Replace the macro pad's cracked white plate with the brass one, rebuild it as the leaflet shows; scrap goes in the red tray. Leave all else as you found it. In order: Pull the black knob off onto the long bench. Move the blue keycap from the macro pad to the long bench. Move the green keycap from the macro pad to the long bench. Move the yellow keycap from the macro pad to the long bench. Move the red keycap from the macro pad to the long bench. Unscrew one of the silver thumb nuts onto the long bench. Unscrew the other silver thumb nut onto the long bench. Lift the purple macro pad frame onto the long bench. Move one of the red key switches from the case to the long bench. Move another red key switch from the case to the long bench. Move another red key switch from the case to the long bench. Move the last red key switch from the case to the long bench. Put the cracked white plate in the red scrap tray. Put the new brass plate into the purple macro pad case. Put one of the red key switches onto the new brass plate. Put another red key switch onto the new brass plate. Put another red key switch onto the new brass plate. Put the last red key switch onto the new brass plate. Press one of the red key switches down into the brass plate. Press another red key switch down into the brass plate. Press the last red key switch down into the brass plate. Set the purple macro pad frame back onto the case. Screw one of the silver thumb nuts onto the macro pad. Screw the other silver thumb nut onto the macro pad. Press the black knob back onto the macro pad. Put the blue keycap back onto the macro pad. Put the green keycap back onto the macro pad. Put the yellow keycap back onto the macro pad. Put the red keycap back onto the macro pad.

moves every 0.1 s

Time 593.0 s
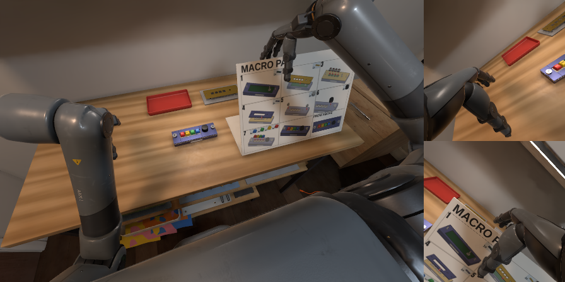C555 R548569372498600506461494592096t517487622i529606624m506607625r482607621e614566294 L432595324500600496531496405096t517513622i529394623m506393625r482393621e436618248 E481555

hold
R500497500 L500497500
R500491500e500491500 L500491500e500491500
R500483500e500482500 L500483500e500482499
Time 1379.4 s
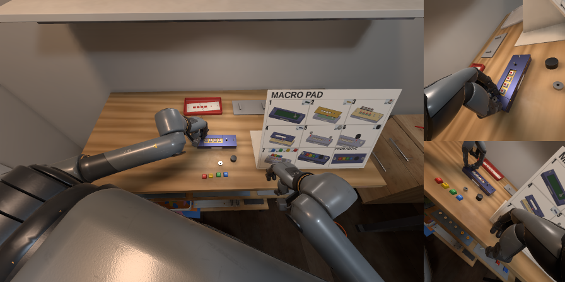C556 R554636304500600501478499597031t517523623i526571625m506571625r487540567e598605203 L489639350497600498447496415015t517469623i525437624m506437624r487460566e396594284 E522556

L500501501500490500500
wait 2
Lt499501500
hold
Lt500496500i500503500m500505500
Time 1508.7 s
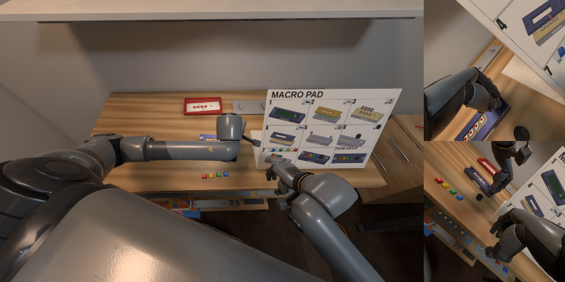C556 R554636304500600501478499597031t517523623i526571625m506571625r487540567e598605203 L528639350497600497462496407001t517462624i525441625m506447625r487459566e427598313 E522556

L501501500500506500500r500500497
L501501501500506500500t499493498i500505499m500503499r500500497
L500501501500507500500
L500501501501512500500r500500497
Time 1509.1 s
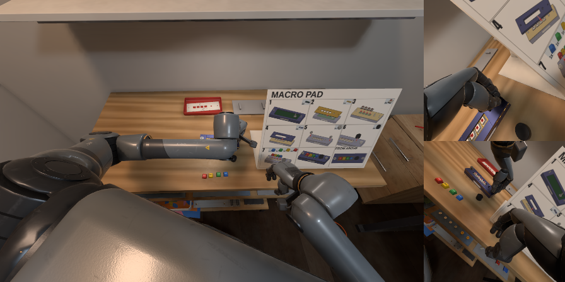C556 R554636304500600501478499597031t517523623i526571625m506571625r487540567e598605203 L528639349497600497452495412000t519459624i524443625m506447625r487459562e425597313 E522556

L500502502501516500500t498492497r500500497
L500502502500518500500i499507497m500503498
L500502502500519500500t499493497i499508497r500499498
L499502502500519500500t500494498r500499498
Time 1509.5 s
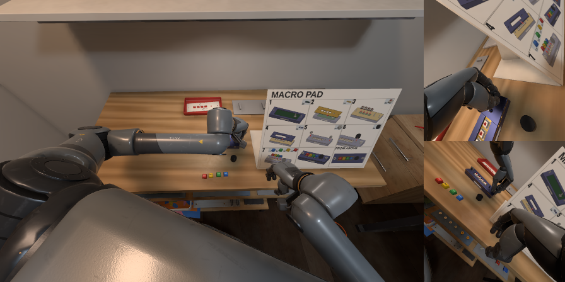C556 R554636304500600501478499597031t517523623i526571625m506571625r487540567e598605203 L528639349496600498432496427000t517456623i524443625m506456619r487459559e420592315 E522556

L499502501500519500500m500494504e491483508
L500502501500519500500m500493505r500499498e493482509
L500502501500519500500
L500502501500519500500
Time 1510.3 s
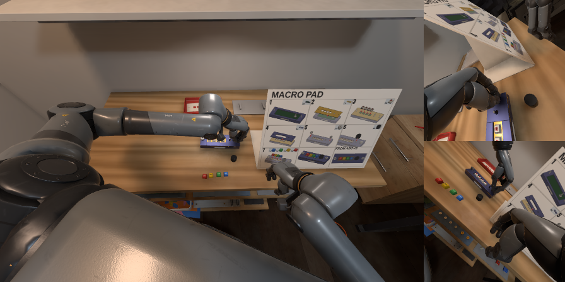C556 R554636304500600501478499597031t517523623i526571625m506571625r487540567e598605203 L526639348496600501403497474000t518454622i524445624m506458619r486458556e416578322 E522556

L502502501500511500500
L502502501500506501500
hold
hold
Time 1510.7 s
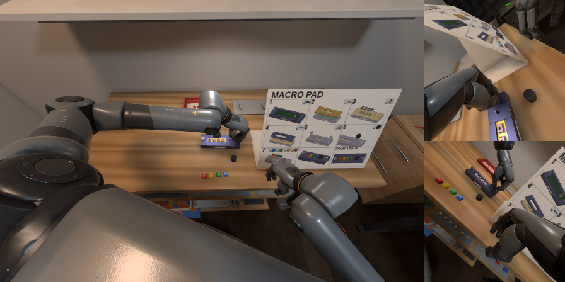C556 R554636304500600501478499597031t517523623i526571625m506571625r487540567e598605203 L526639348496600502401496484000t518454622i524449623m506458619r486458556e417575323 E522556

L501500501
hold
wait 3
Lt499500500i500498501m500491504r500500502
Lt499508501i501493501m500486505r500501505
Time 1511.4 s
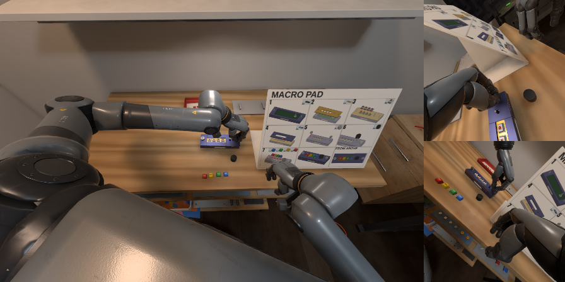C556 R554636304500600501478499597031t517523623i526571625m506571625r487540567e598605203 L526638348495600501401496484000t518453622i524449623m506457619r486458557e416575323 E522556

Lt499514501i501489501m500482505r500502508
L502501500t499515502i501488502m500480506r500500507
L502502500t499511501i501488502m500479506r500501505
Li501490502m500479507r500501503
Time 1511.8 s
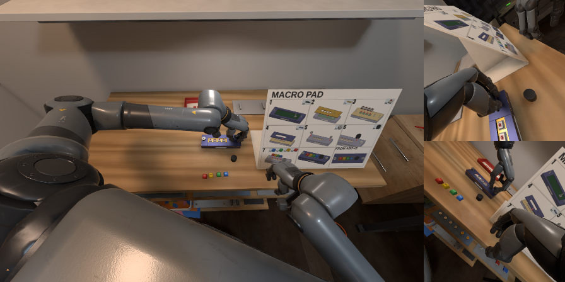C556 R554636304500600501478499597031t517523623i526571625m506571625r487540567e598605203 L526638349496600502401496484006t517467624i525441624m506449619r487459565e417575323 E522556

Li501491502m500479507r500501502
Lm500479508
Lm500479507
Lm500479507
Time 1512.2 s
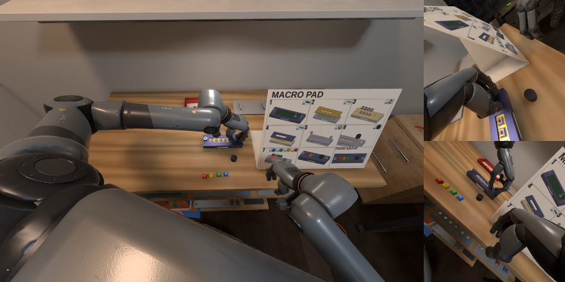C556 R554636304500600501478499597031t517523623i526571625m506571625r487540567e598605203 L526638349496600502401496484014t517469623i525434625m506442621r487460567e416575323 E522556

Li500499500m500479507
Li500501500m500479507
Li500503500m500479507
Li500504500m500480507
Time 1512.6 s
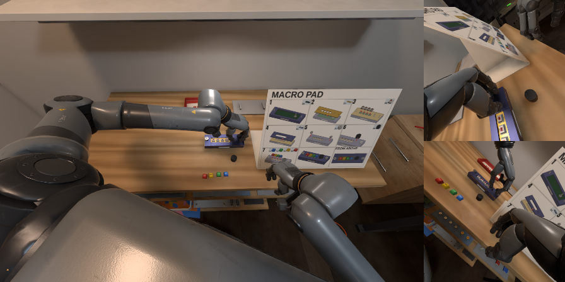C556 R554636304500600501478499597031t517523623i526571625m506571625r487540567e598605203 L526637349496600502401497484017t517469623i525433625m506438623r487460567e416575323 E522556

Li500504499
hold
hold
hold
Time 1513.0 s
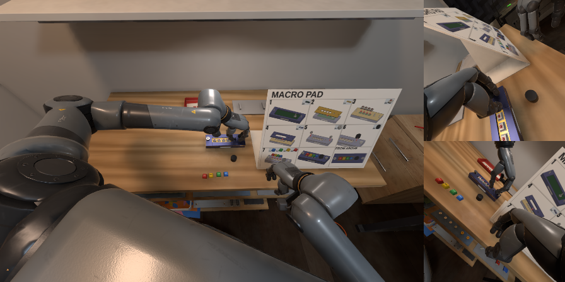C556 R554636304500600501478499597031t517523623i526571625m506571625r487540567e598605203 L526637349497600503401497484017t517469623i525438624m506434626r487460567e416575323 E522556

Lm500486504
hold
Lm500489503
Lm500490503
Lm500491502
L501506499m500492502
L501504499m500493502
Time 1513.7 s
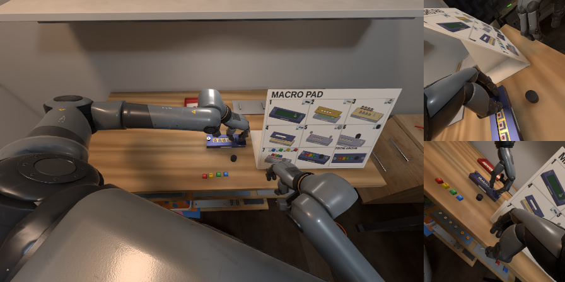C556 R554636304500600501478499597031t517523623i526571625m506571625r487540567e598605203 L526637349497600502401497484017t517469623i525438624m506433626r487460567e416575323 E522556

L500502499m500494502
L500500499m500495502
L501497499m500497501
L501495499m500498501
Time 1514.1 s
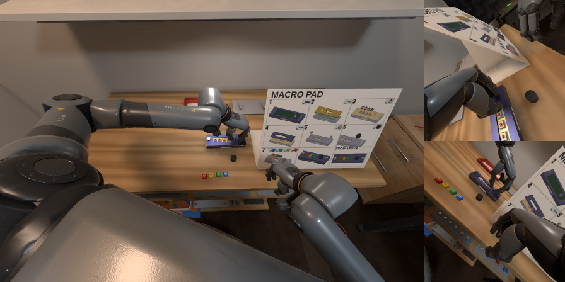C556 R554636304500600501478499597031t517523623i526571625m506571625r487540567e598605203 L525636349496600501401496484018t517469623i525438624m506431627r487460567e416574323 E522556

L501493499m500500501
L500494499m500505498
L500496499m500507497
L499497500
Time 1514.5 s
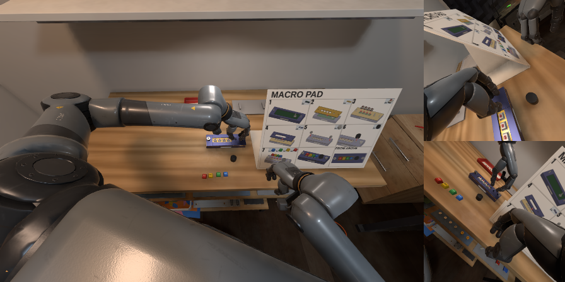C556 R554636304500600501478499597031t517523623i526571625m506571625r487540567e598605203 L526634348496600501401496484017t517469623i525438624m506435626r487460567e416573323 E522556

hold
L500498500
Lm500501500
L501500500
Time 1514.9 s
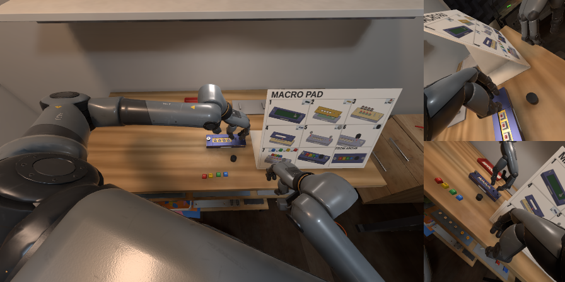C556 R554636304500600501478499597031t517523623i526571625m506571625r487540567e598605203 L526633348495600501401496484015t517469623i525438624m506437625r487460567e416573323 E522556

hold
hold
L501500500500498500500
L502500500500495499500
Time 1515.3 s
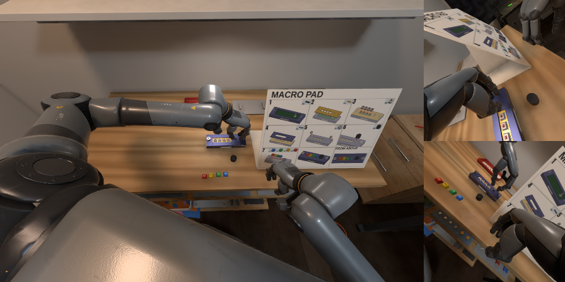C556 R554636304500600501478499597031t517523623i526571625m506571625r487540567e598605203 L526633348496600501402496482015t517469623i525438624m506438625r487460567e416573323 E522556

L504500501500492499500
L505501501500488500500
L506501502500486500500
L506501502500486500500
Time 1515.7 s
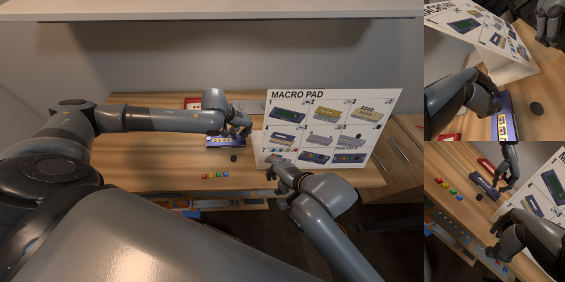C556 R554636304500600501478499597031t517523623i526571625m506571625r487540567e598605203 L528634349496600500406496467015t517469623i525438624m506438625r487460567e417577322 E522556

L506501502500486500500
L507500501500485500500i500499500m500499500
L507501502500485500500
L506501502501486500500
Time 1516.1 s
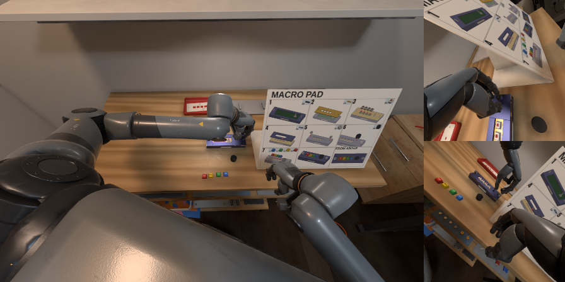C556 R554636304500600501478499597031t517523623i526571625m506571625r487540567e598605203 L531634350496600499415496448016t517469623i525437624m506437625r487460567e421583321 E522556

L506501502501486500500
L506501501500485500500t500501500
L505501501500486500500
L505502500500488500500
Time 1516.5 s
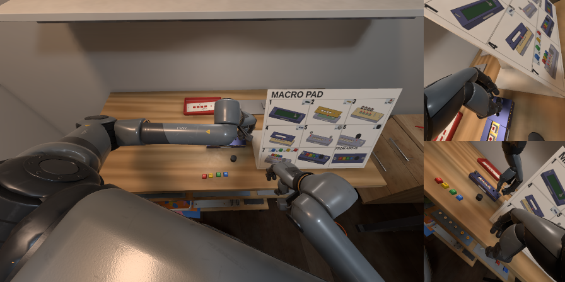C556 R554636304500600501478499597031t517523623i526571625m506571625r487540567e598605203 L534634351497600498429496429017t517470623i525437624m506437625r487460567e425589320 E522556

L504505500500491501500e509505500
L502507500
L501506500
L500506499
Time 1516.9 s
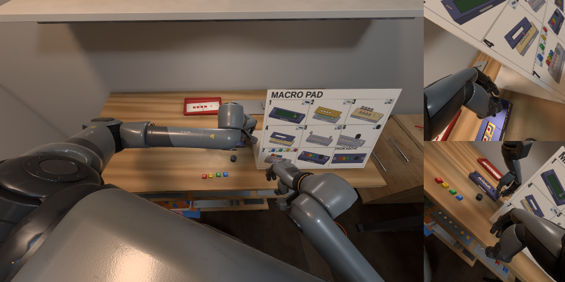C556 R554636304500600501478499597031t517523623i526571625m506571625r487540567e598605203 L535637351496600498434496425017t517470623i525437624m506437625r487460567e428591320 E522556

hold
L500502500
hold
hold
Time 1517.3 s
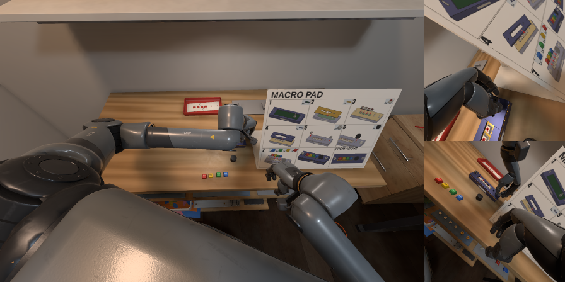C556 R554636304500600501478499597031t517523623i526571625m506571625r487540567e598605203 L535638351496600498434496425017t517470623i525437624m506437625r487460567e428591319 E522556

hold
L499500500
hold
L499501501
L499502501
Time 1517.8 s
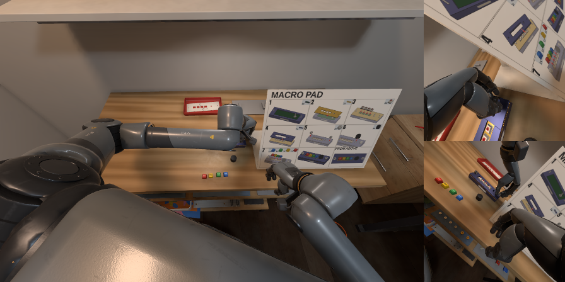C556 R554636304500600501478499597031t517523623i526571625m506571625r487540567e598605203 L535638351496600498434496425017t517470623i525437624m506437625r487460567e428591319 E522556

L499503501
hold
L500502499
hold
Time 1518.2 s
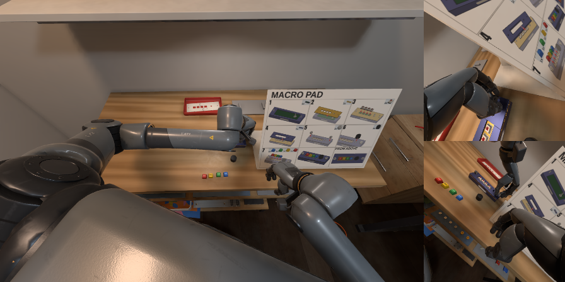C556 R554636304500600501478499597031t517523623i526571625m506571625r487540567e598605203 L535639352496600498434496425017t517470623i525437624m506437625r487460567e428591319 E522556

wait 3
Lt500497500i500503500m500504500
Lt500495500i500504500m500505500
Li500504500
Lt500499500i500501500m500501500
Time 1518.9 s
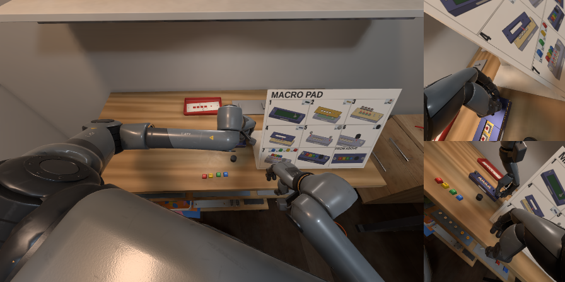C556 R554636304500600501478499597031t517523623i526571625m506571625r487540567e598605203 L535639351496600498434496425011t517468624i525439625m506440625r487460567e428591319 E522556

L500501500500501500500t500496499i500502500m500503499r500500499
L500501500500504499500t501492498i500504499m500505498r500500497
L500501500500507499500t501491498
L500501500500510500500i500504499m500504498r500500497
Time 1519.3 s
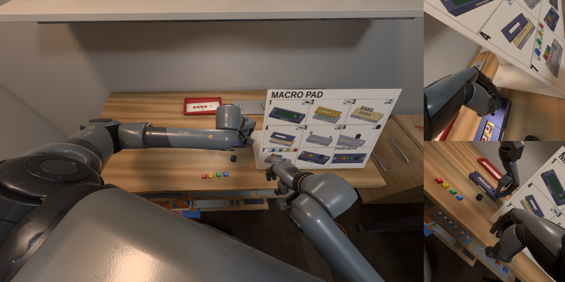C556 R554636304500600501478499597031t517523623i526571625m506571625r487540567e598605203 L535639351496600498430496429002t517462623i524443624m506444624r487460564e426591319 E522556

L500501501500513500500t500502500i500499500m500499500r500500502
L500500501500515500500t500498500i500502500m500502500r500500501
L500500501500515500500t500495498i500503499m500503499r500499498
L500501500500515500500m500503499r500500497
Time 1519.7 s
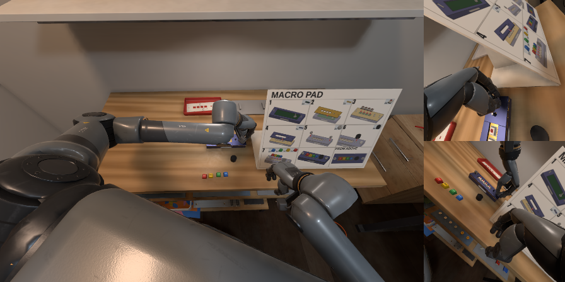C556 R554636304500600501478499597031t517523623i526571625m506571625r487540567e598605203 L534639351496600499416496445001t517462623i524444624m506445624r487459564e424586321 E522556

L500500500500515500500t500497500i500502500m500501500r500500497
L500500500500515500500t500498500i500501500m500499500r500500497
L500500500500515500500t500496499i500502499m500502499
L500501500500515500500t499497499i500501499m500500499r500500497
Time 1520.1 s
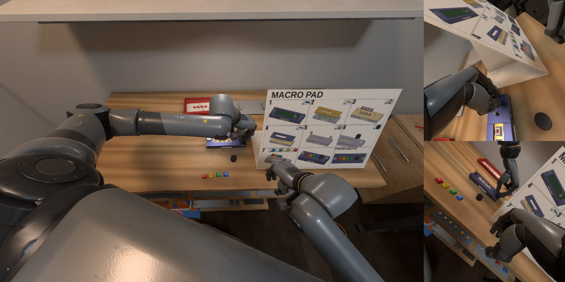C556 R554636304500600501478499597031t517523623i526571625m506571625r487540567e598605203 L534639351496600500406496465000t518461623i524444624m506444624r487459560e423581324 E522556

L501501501500514500500t499500500i500501500m500502500r500499499
L501500501500511500500
L501500500500508499500t500499500r500500501
Lt500499500
